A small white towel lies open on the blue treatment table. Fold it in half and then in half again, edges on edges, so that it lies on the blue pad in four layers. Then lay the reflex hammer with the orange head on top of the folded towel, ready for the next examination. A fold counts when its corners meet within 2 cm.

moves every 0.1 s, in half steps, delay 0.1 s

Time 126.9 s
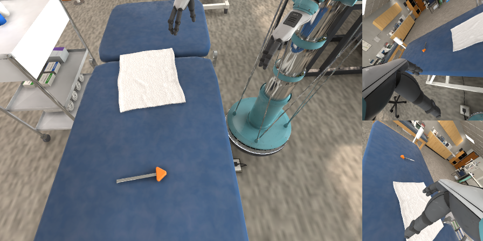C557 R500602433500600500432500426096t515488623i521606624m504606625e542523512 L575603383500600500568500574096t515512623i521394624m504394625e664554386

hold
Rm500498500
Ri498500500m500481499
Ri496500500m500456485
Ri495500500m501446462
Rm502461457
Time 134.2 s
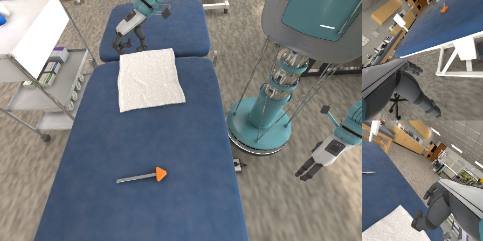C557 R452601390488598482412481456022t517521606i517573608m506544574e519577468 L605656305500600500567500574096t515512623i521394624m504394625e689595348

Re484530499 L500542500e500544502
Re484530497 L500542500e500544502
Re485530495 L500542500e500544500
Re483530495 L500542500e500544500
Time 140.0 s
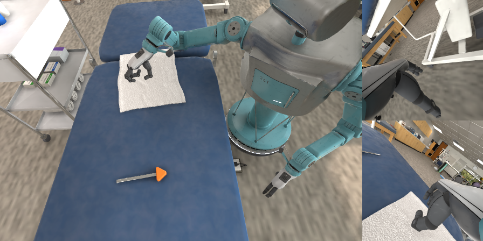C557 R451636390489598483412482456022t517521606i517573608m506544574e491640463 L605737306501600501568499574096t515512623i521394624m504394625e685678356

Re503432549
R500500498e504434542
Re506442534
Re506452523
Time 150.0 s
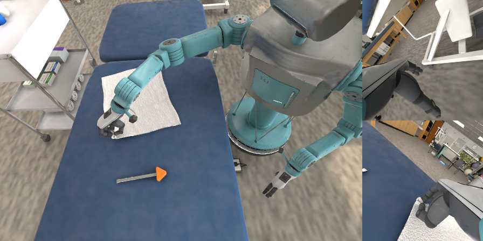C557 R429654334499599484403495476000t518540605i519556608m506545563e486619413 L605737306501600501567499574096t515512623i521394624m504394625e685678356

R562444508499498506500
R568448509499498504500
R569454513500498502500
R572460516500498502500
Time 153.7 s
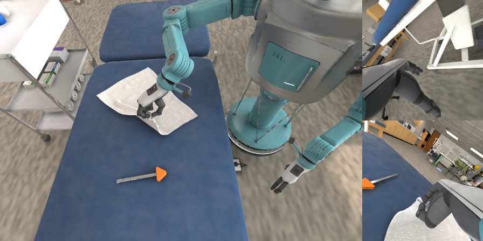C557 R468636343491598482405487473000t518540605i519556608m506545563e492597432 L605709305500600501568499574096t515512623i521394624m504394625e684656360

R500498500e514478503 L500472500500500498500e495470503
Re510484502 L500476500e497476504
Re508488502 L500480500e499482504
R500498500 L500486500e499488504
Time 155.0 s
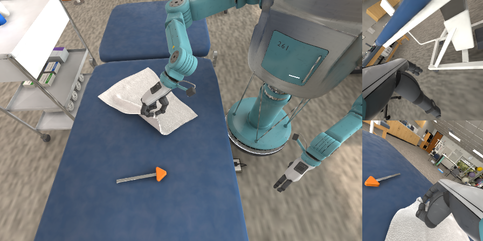C557 R473635345492598483406487469000t518540605i519556608m506545563e495591434 L605702306501600501568499574096t515512623i521394624m504394625e682648362

R566504527509480498500
R566510529509478498500t500505498
R563520530509478498500e495498526
R559528532509480498500
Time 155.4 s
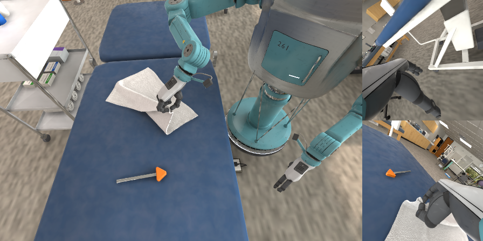C557 R487636351495599488412490454000t518540605i519556608m506545563e494591439 L605702306501600501568499574096t515512623i521394624m504394625e682648362

R555534531511480498500
R553538533511480498500
R549544532509478498500
R543546531509478496500
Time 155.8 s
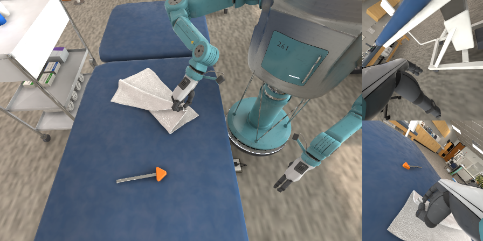C557 R499643358497600494419494441000t519540605i519556608m506545563e494593444 L605702306501600501568499574096t515512623i521394624m504394625e683648362

R534540525509482498500
R525532519507486497500
R512518510502492498500
hold
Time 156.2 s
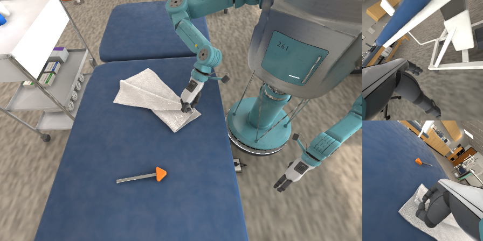C557 R505651363500600499427499432000t519540605i519556608m506545563e494596448 L605702306501600501568499574096t515512623i521394624m504394625e683648362

hold
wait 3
R505514493497502504500
R509528485494506509500
R509532487492508511500e508522481
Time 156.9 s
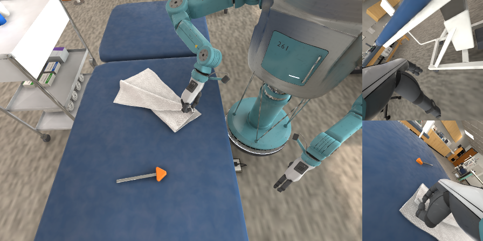C557 R505652362499600498427498432000t519540605i519556608m506545563e495597448 L605702306501600501568499574096t515512623i521394624m504394625e683648362

R505526493492506509500
R503514496t500501499i501497498m500500503
Rt499494501i500504499m500499506
R500502500t499489502i499509500m500499511
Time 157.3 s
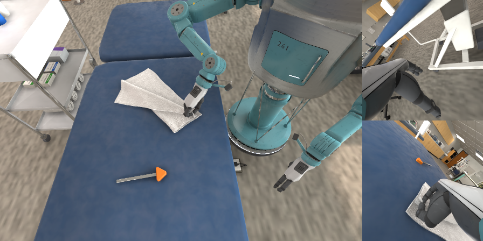C557 R507658360493600494425491435000t519540605i519557608m506545563e496601445 L605702306501600501568499574096t515512623i521394624m504394625e682648362

Rt499488502i499509500m500499508
Rt499493501m500500505
hold
hold
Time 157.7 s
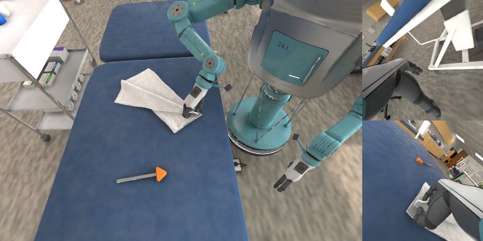C557 R507658360493600494425491435011t518528607i518566607m506543573e496601445 L605702306501600501568499574096t515512623i521394624m504394625e682648362

hold
R500498500
R502496502
R505496505
R509498508
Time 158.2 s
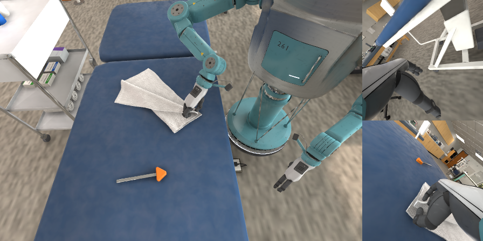C557 R507657361493600494425491435012t517528607i518566607m506543574e496601445 L605702306501600501568499574096t515512623i521394624m504394625e682648362

R514498511
R519498516
R523498519
R524500521
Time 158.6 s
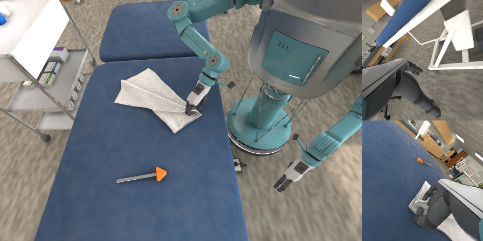C557 R510657364493600494425491435012t517528607i518566607m506543574e496601446 L605702306501600501568499574096t515512623i521394624m504394625e682648362

R524500521
R523498521
R521484518
R519470516e496486499
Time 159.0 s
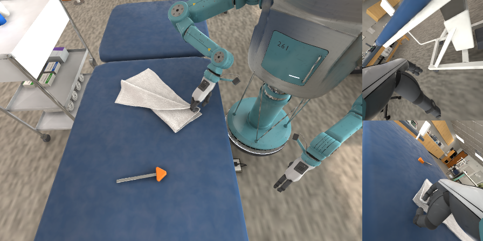C557 R515656368493600494425490435012t517528607i518566607m506543574e496602448 L605702306501600501568499574096t515512623i521394624m504394625e682648362

R513458509e493478497
R507452505e493476495
R502448502
R500450500
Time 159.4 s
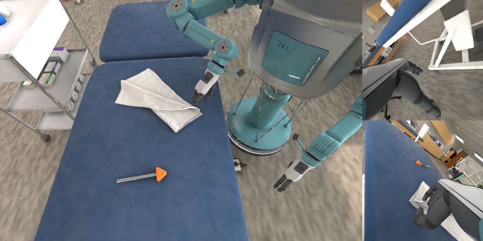C557 R517647370493600493425490435012t517528607i518566607m506543574e495599448 L605702306501600501568499574096t515512623i521394624m504394625e682648362

R500468500
hold
hold
hold
R487488493500498500500t500494501i499505500
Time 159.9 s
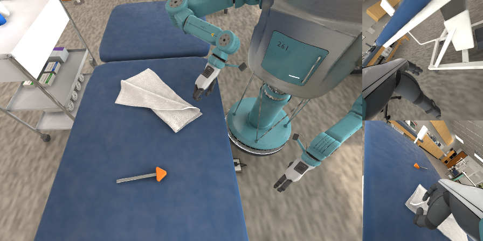C557 R517642370493600494425491435012t517528607i518566607m506543574e494596447 L605702306501600501568499574096t515512623i521394624m504394625e683648362

R472474486502496500500t500493501i499506500
R456462483504494503500t499495500
R447454488504492501500t499498499
R437446508504488501500
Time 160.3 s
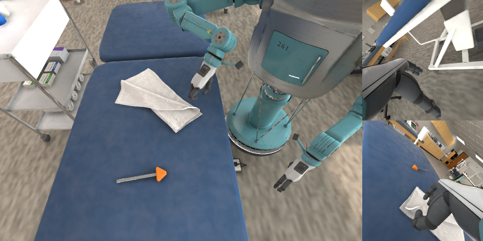C557 R512637368492600495426491433021t517522608i517572608m506543574e494592449 L605702306501600501568499574096t515512623i521394624m504394625e683648362

R431440532506486501500
R429442543506486501500e503454578
R427448543506486501500
R418456537506486501500
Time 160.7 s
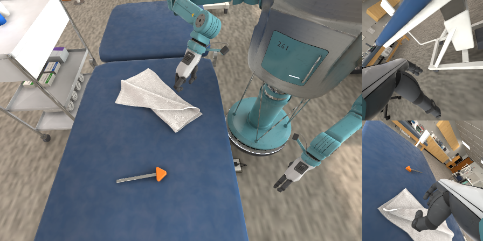C557 R498625372492600498433493426022t516521607i517572608m506543574e493584461 L605702306501600501568499574096t515512623i521394624m504394625e683648362

R409462529506486501500
R404468524504486503500
R404472524504486503500
R402476524506486501500
